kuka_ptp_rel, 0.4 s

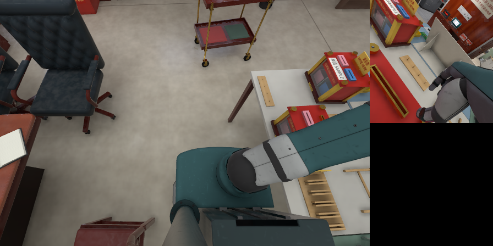R joints 74 36 109 -1 -2, 236 -551 1051, -1 -1 -100, 30 -95 0, 27, tips 15 18 124, 15 76 125, 6 44 74. Torso joints 788. Base. Head 0 66. Camera -1 173 1716, 41 0 -91, 0 -100 0

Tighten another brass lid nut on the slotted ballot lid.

PTP_REL {A1 3.79, A2 1.69, A3 2.85, A4 -4.82, A5 0.03}
GRIP(27.3)
